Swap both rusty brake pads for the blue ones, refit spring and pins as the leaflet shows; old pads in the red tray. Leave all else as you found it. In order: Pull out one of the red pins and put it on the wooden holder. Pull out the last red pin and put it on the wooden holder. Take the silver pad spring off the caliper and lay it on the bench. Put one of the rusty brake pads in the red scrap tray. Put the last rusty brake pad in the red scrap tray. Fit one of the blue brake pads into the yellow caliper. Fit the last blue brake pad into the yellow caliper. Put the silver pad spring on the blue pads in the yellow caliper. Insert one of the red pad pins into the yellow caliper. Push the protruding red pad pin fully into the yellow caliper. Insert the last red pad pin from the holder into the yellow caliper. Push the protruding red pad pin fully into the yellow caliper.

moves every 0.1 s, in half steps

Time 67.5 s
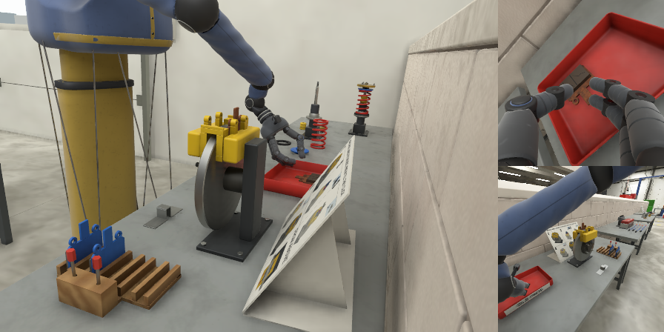C519 R550595567560567457420548463025t500476677i515522678m485524678e465479512

R462432492498502501500
R458422462499502506500
R455424430502500512500
R456428406504500517500
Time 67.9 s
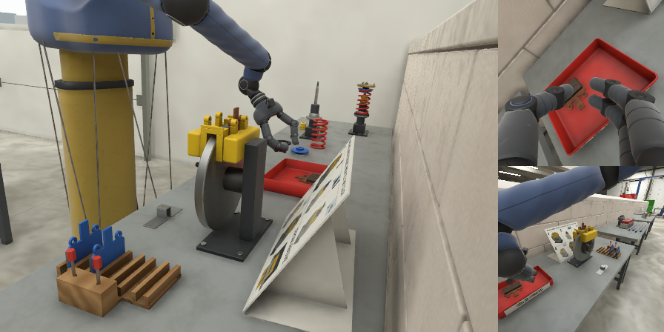C519 R541580556557571458418544463024t500476677i515522678m485523678e459476500

R458430399507502521500
R458430399509502524500
R458432399509500526500
R460430401510500528500
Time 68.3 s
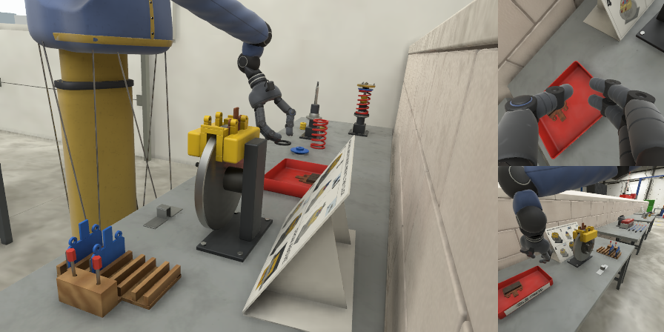C519 R532566535544582463412532465024t500476677i515522678m485523678e447462478

R461430403510500528500
R460430401511500529500
R460430401511500529500
R460428401511500529500
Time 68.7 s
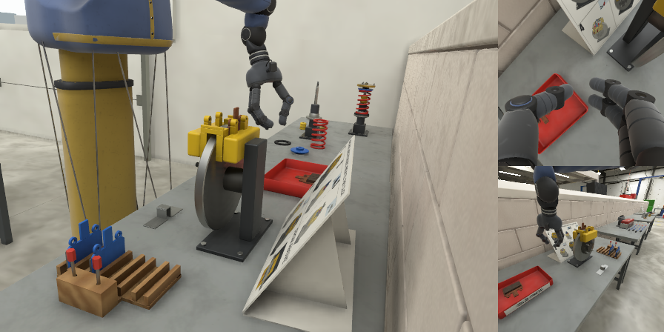C519 R522550511524593471407514467024t500476677i515522678m485523678e430447459

R458428402513500531500e449424451
R459430404513500531500e456410459
R461428403513500528500
R458432402512498527500
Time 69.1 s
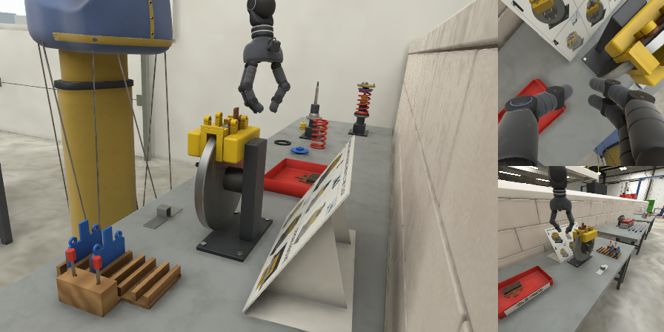C519 R514538492508597478406500467024t500476677i515522678m485523678e423433453

R456436399512498527500e461400478
R456442399510500525500e471380490
R458446399511500522500e477376501
R458456399510500518500e481382508
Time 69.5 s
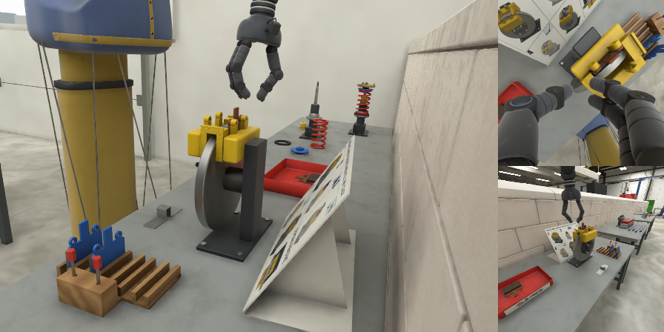C519 R504527471492599486407487466024t500476677i515522678m485523678e415410450

R457466401506500513500e481396511
R461478415504500507500e483420511
R472488438e485456504
R482494463
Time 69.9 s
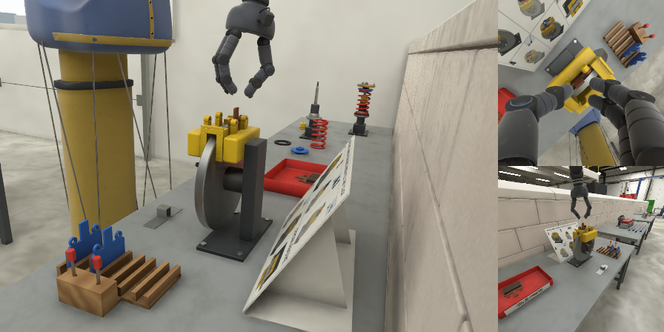C519 R497524454487599489408484465024t500476677i515522678m485523678e411392451

hold
hold
hold
hold
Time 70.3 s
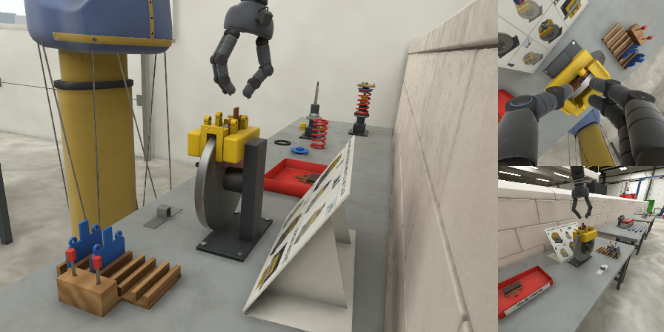C519 R496524453487598489408484465024t500476677i515522678m485523678e410392451

hold
hold
R500496503
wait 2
R499500506t500501500
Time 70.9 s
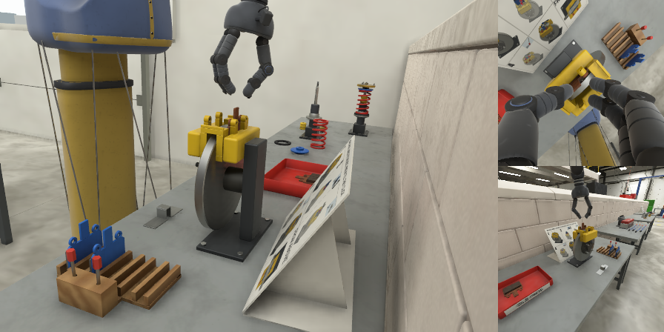C519 R497524453487598489408484465024t500476677i515522678m485523678e410392451

R501522507t500505500i500496500m500496500
R502546506
R501556504500500503500t500505500i500496500m500496500
R501550504t500501500i500500501m500499500
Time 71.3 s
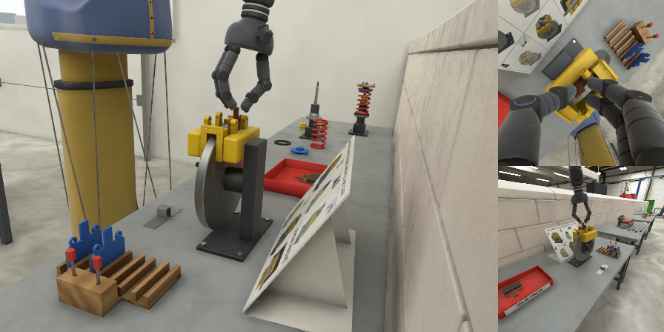C519 R497534454486598489408482465015t500481677i515518678m485519678e413397451

R501528504t500505498i500497499m500497499
Rt500501500i500497500m500497500
Rt500504499i500497499m500498499
Rt500508497i500494498m500494498
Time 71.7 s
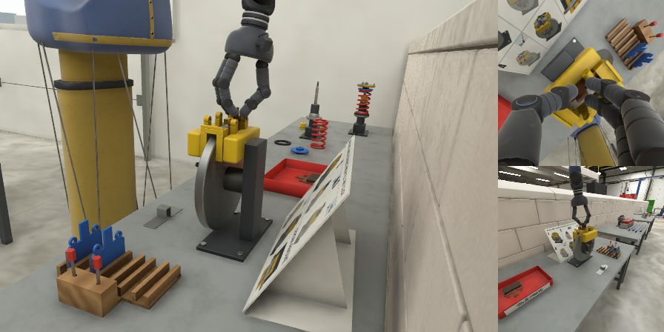C519 R497536454486598489408483465009t500485676i515516677m485516677e414399451

Rt500501500i500499500m500499500
Rt500499502i500499501m500500502
Rt500500503i500498502m500499502
Rm500497501
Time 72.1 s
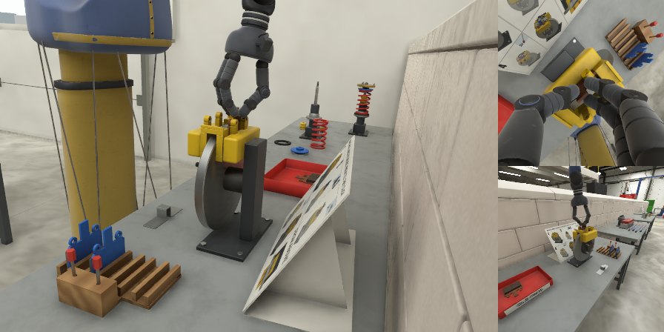C519 R497536454486598489408483465005t500487677i515513678m485515678e414399451

Rt500505500i500495500m500495500
Rt500505500i500494500m500494500
Rm500494500
Rt500506497i500496498m500495498
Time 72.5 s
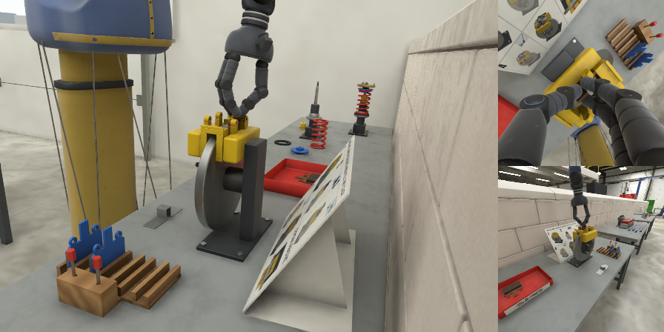C519 R497536454486598489408483465000t500491677i515507678m485510679e414399451

Rt500513493i500491495m500490495
Rt500520489i500487493m500485492
Rt500518490
R498494504t500518490i500488494m500483492
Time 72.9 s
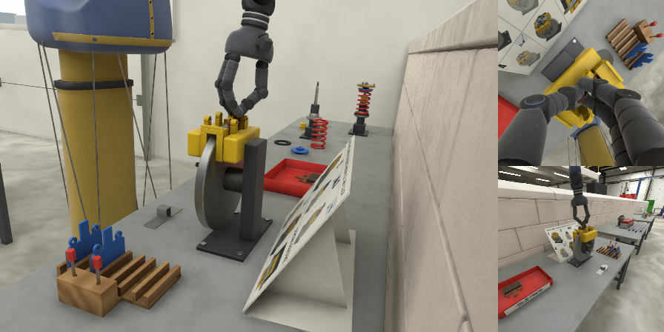C519 R497536454486598489408483465000t500494675i515504676m485510678e414399451

Ri500489495
R500494503
Rt500517491
R500494503
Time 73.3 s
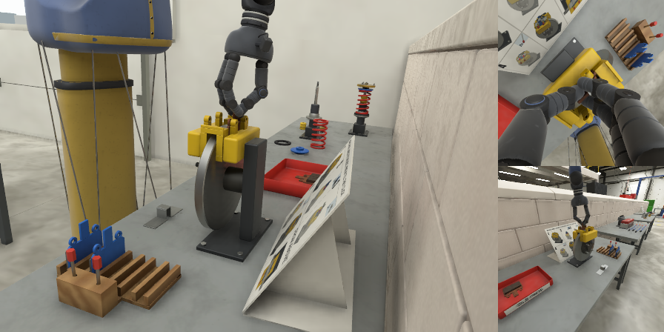C519 R497536454486598489408483465000t500494675i515503676m485509678e414399451

R500492503
R500480503
R498464504
R499442506
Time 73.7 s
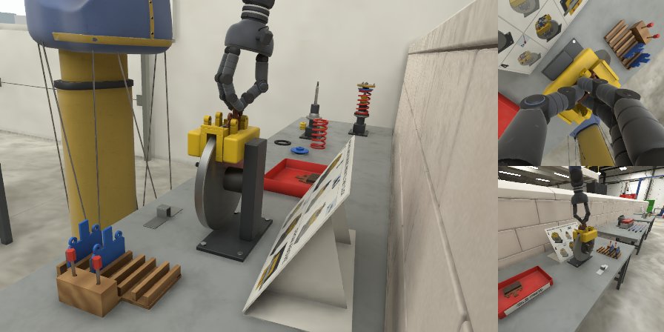C519 R497532454486598488408483465000t500494675i515503676m485509678e413397451

R499422506e489460506
R502410506e489452509
R505410512500500500500e495454512
R520424540e516460523
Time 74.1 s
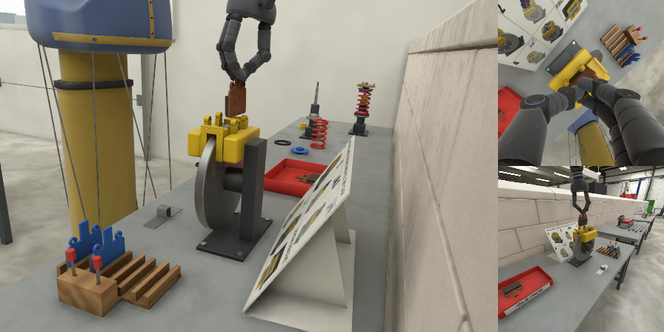C519 R498514455487598488408484465000t500494675i515503676m485509678e409387452

R537442570e545450545
R552470594e567462556
R560490606499502498500e572492549
R558514608498504494500e567518538
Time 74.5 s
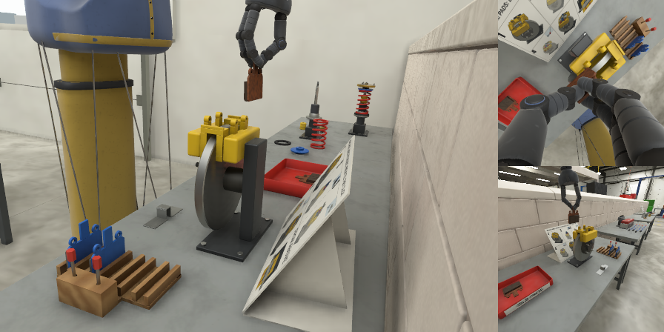C519 R509510475487598488407484466000t500494675i515503676m485509678e421379462

R554530603496504493500e565528535
R549546597494504487500e557536528
R548554595493504482500e552540525
R544564591492502478500e546558514
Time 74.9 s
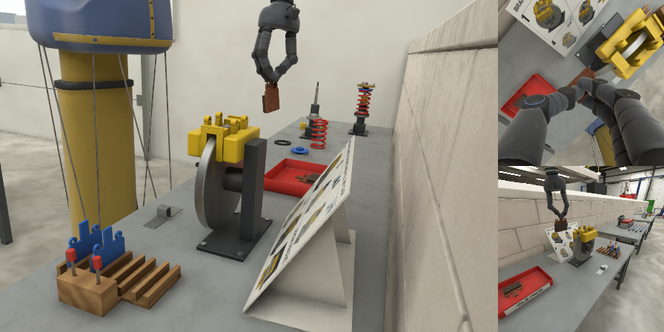C519 R520521495496598483405491470000t500494675i515503676m485509678e433385469

R542572585490502475500e540568508
R538580580486502470500e540570511
R537586576486502467500e545568520
R534590576485500463500m500482492
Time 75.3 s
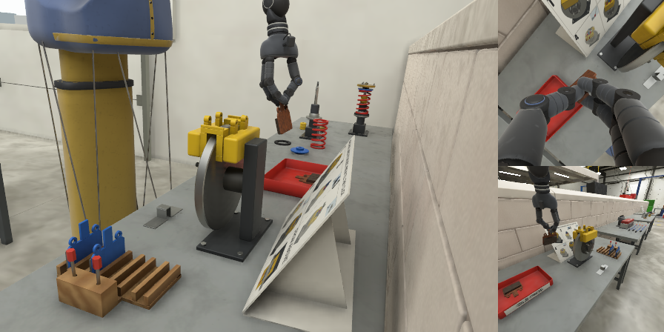C519 R529539511516595474405508471000t500494675i515503676m485509678e443398473

R533594574484500462500
R530596571482500460500
R530596571482500460500
R530596571482498460500e565598566
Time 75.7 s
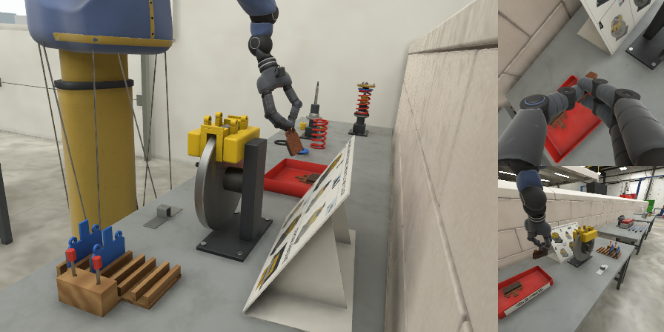C519 R537559526541584463410530469000t500494675i515503676m485509678e456416483

R533596571482498460500
R532588570485496466500
R531578568487498472500
R525558555490498482500e525592555
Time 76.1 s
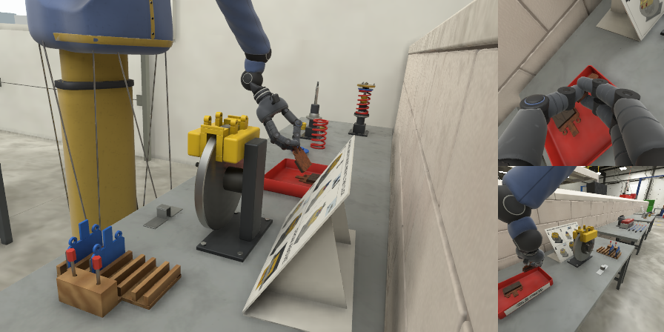C519 R545579541558569456419546464000t500493676i515503676m485509678e469441502

R518540540495498491500e502580522
R508520519e493548498
hold
hold
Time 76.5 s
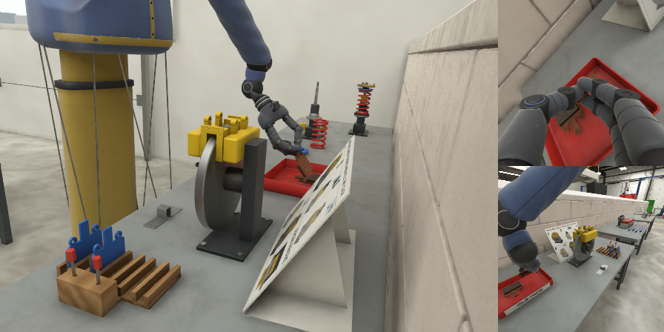C519 R546581543559568456420547463000t500493676i515503676m485509678e468447502

hold
R500496503499500498500
hold
R498508504e492522494
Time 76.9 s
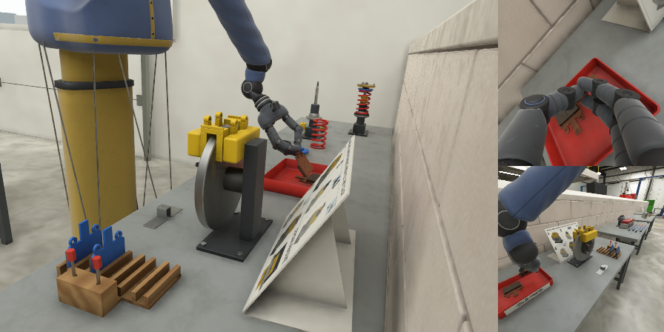C519 R547582544559567456420547463000t500493676i515503676m485509678e468448502

R497532503e480554483
R496550501t500517492m500482491e481562490
R494554499e491546505
R497548503500500497500e494538508
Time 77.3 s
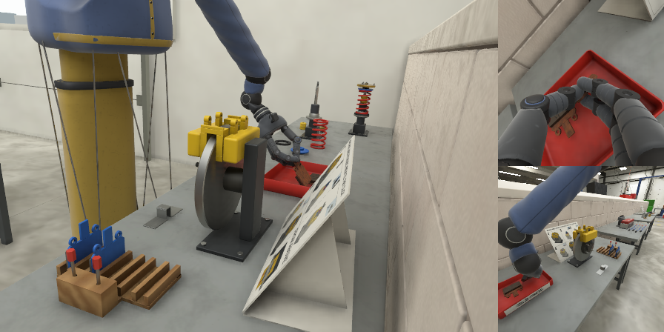C519 R546592543559567456419547463000t500493676i515503676m485509678e465458501

R498542504e486544499
R501534502e484540493
R502530499e490528500
R501524502
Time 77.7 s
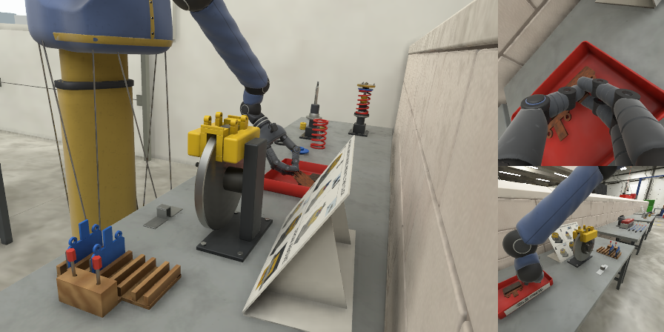C519 R546600543559567455420547464000t500494676i515503676m485510678e463467501

R501512502i500489494m500480490
hold
hold
Rt500513494i500491496m500484492
Rt500505498i500496499m500494498
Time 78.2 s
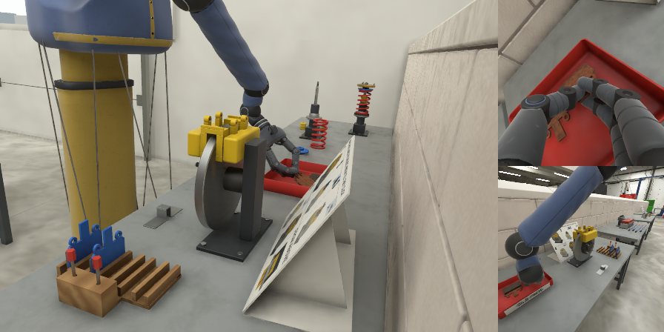C519 R546601543560567456420548463000t500495675i515504676m485510678e463467501

Rt500499500i500501500m500501500
Rt500498500i500502500m500502500
Rt500497500i500503499m500502499
R500498503t500496500i500504500m500503499
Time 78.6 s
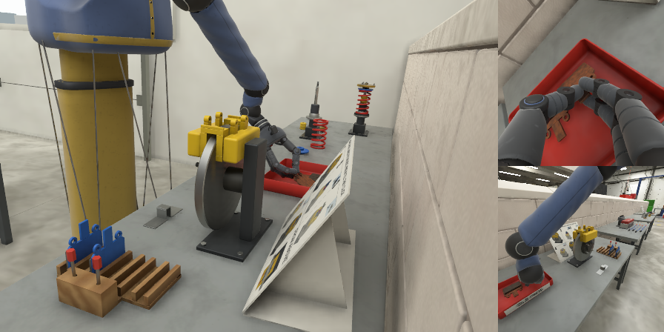C519 R547601543560567456420547463000t500492676i515506676m485513679e463467501

Rt500487500i500512501m500510499
Rt500486501i500514502m500513499
Rt500489501m500513499
Ri500507501m500509499
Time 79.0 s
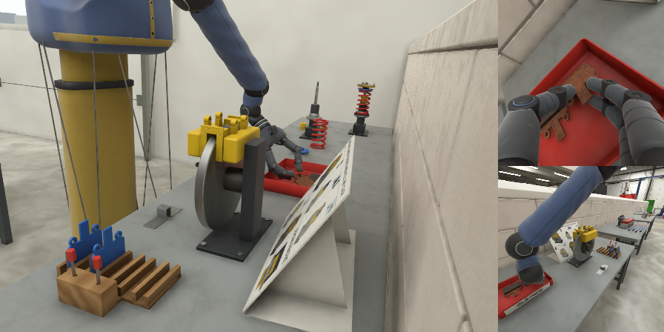C519 R547601543560567456420547463021t500479676i515519678m485526678e463467501

hold
Rt500499500m500501500
Rt500499500m500499500
R489490506m500497500
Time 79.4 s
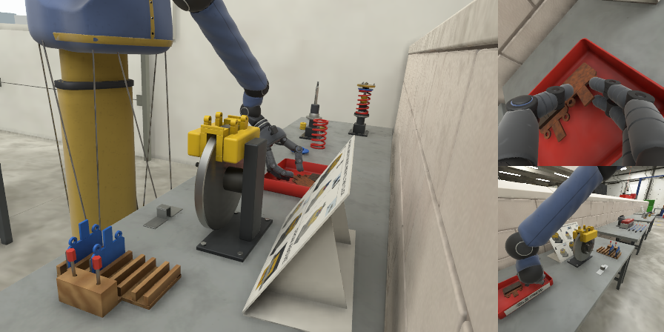C519 R547601543560567456420547463027t500477677i515522678m485530677e463467501

R478480511m500496500
R472472516m500495501
R472466513m500495501
R461454506m500496500
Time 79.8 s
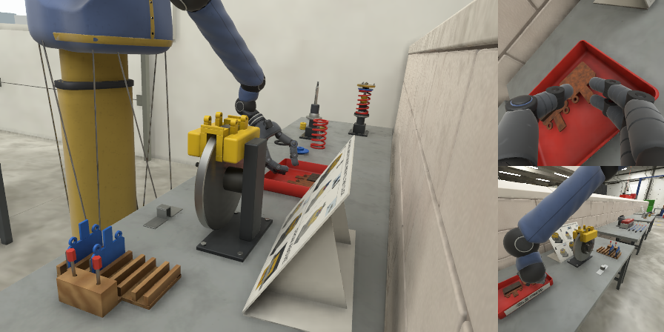C519 R541596545560567456420548463025t500476677i515522678m485525678e461467498

R442444496498502501500
R420452475499502506500
R404470453501500507500m500499500e454482432
R396482438503500510500e446470422
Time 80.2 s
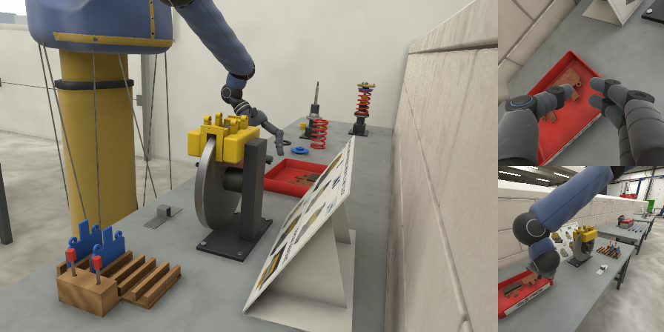C519 R525587540558569457419545464024t500476677i515522678m485523678e453465486

R397488432504502515500e440468418
R397492429505502519500e431466417
R400494427507500521500e424456418
R402494425507500521500
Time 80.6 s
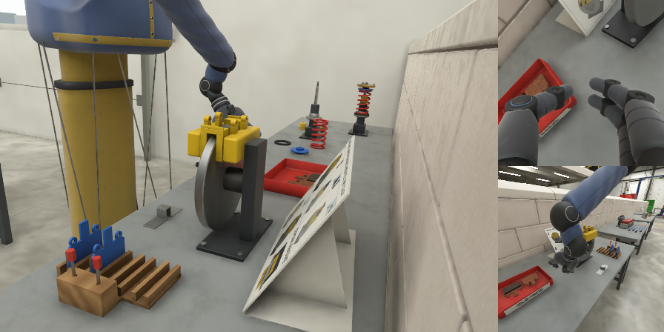C519 R503586525549577460414537465024t500476677i515522678m485523678e439457468

R405492423508500522500
R405492420509500524500
R408492417509500524500e394452422
R410492416511500522500e389448428
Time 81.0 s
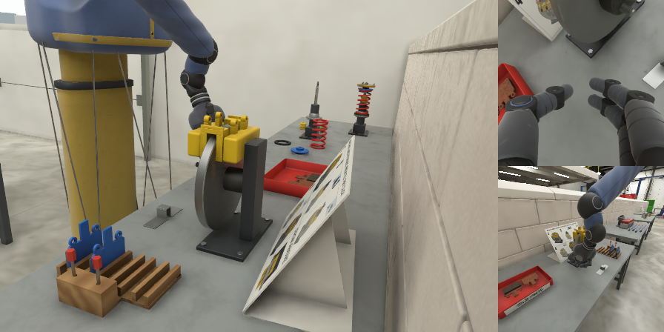C519 R483585508537586465409525467024t500476677i515522678m485523678e419447452

R415490412511500522500
R416490408511500522500
R419490406509498524500
R422490403509498524500e391458456
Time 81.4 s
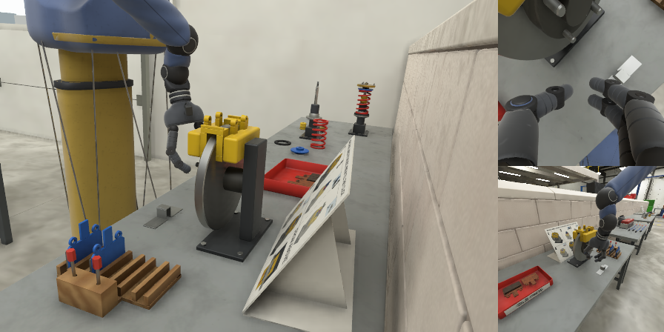C519 R463583485521594472406511467024t500476677i515522678m485523678e389436437

R427490402511500522500e397460466
R431488398511500522500
R435488396509500521500e386500475
R438488393509500521500e380530480
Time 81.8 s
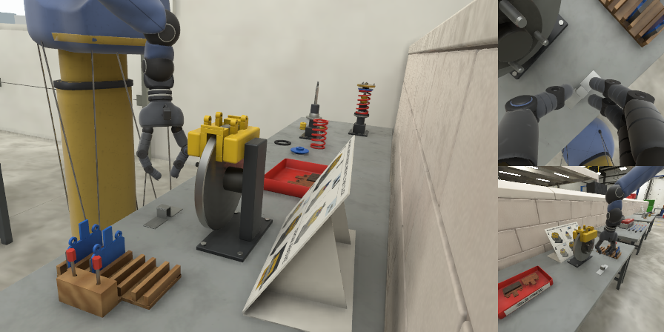C519 R450581466508597478405501467024t500476677i515522678m485523678e372432433

R438490390509500521500e402526488
R444490391508498519500e437496493
R449488392507498518500
R449486392506500516500
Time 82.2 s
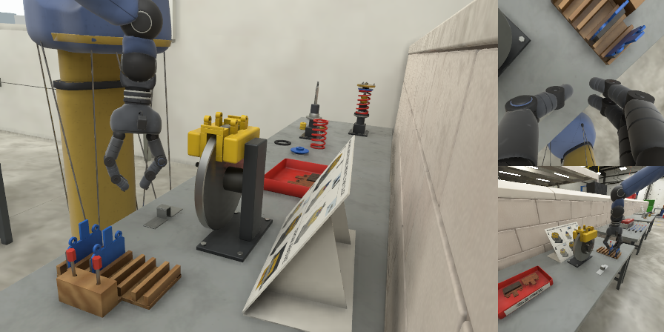C519 R437580442495599485407490466024t500476677i515522678m485523678e356433431

R449488392504500515500
R449490394503500510500
R452492402502500506500e456514500
R460494424500500503500e462520501
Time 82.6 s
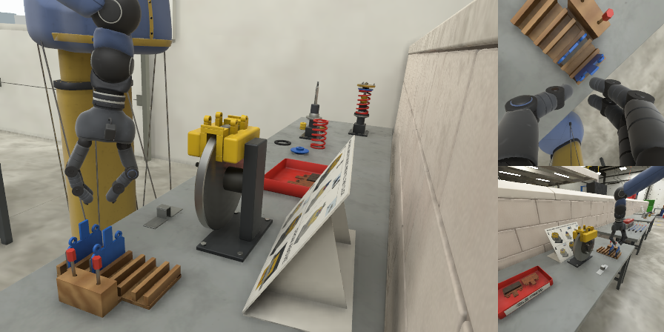C519 R426578420488599489407485465024t500476677i515522678m485523678e347433430

R469494447
R485496476
hold
R500496503
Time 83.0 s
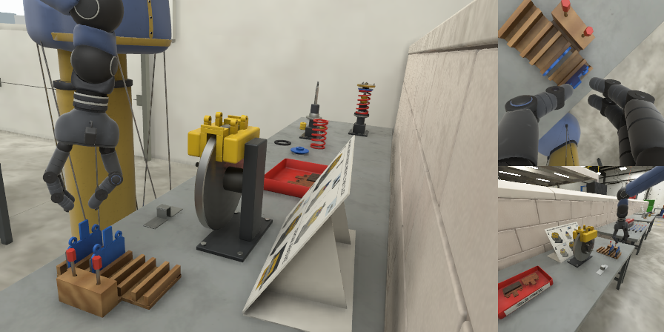C519 R422578412487599489407484466024t500476677i515522678m485523678e343433430

hold
hold
hold
R501514502t500505500i500495500m500495500
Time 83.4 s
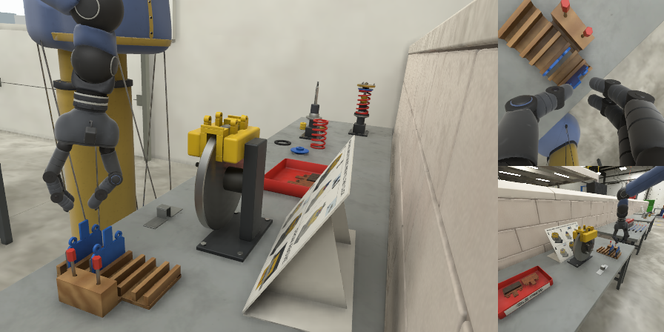C519 R422578412487598488407484466024t500476677i515522678m485522678e343433430

R503530500
R504542499500500503500t500505500i500495500m500495500
R503542497t500503499i500498499m500498499
R501538502t500508497i500494498m500494498
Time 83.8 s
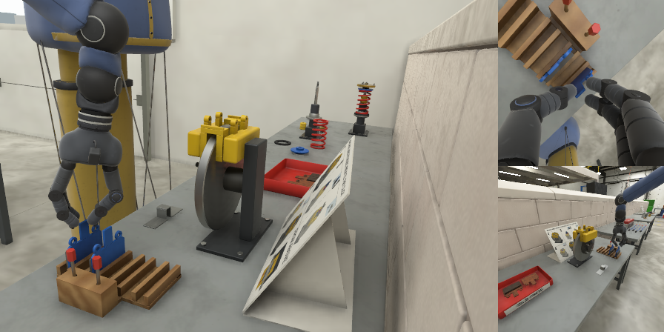C519 R423588411485598489408482466012t500482676i515517678m485517677e348438430

R498528501t500502500i500498500m500499500
R498514504t500505498i500496499m500496499
Rt500497501i500502501m500501501
Rt500497501m500501501
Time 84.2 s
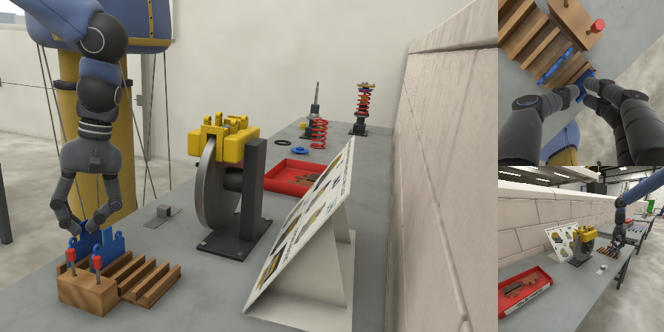C519 R423591411486598489408483466007t500485675i515514677m485515677e349440431

hold
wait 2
Rt500504500i500496500m500495500
hold
Rt500504500i500495500m500495500
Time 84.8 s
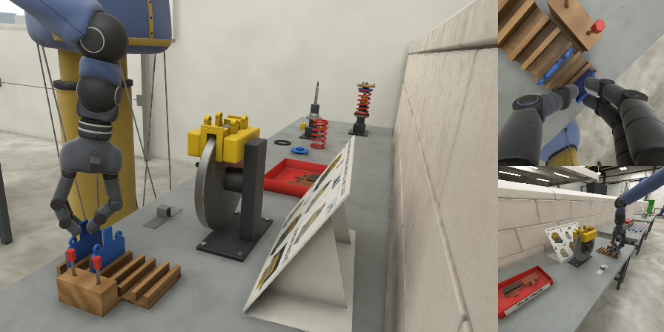C519 R423591411486598489408483466005t500486676i515513678m485512678e349440431

Rt500504500i500495500m500495500
Rt500504500i500495500m500495500
Rt500504500i500496500
Rt500503499i500498499m500497499
